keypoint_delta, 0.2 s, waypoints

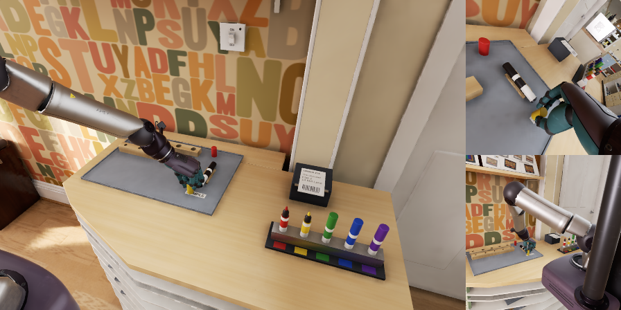R -136 602 656, 0 100 0, 100 0 0, 13, tips 15 31 124, 24 58 126, 6 60 125, -10 40 65, -22 39 58. Base. Camera 643, 0 59 80, 100 0 0

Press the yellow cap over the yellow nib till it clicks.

R500496500512499500486499500t502519494i498488496m500493496r500500497l501500498 B500500500
